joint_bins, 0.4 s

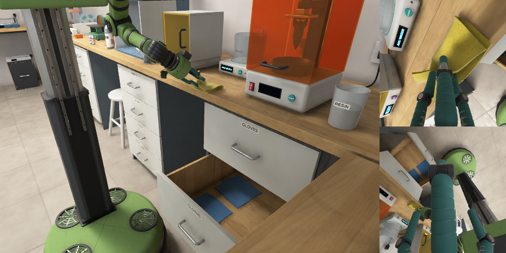R joints 109 6 -81 86 -71 102 -96, 410 52 1271, 0 0 -100, 0 -100 0, 102. L joints -47 9 7 126 -42 -82 66, 149 458 893, 4 80 -59, 85 -34 -40, 28. Torso joints 870. Camera 900 -177 1196, -70 54 -47, 62 78 -1

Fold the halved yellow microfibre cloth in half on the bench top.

128 127 128 127 128 128 128 255 132 122 153 156 188 107 113 98 128
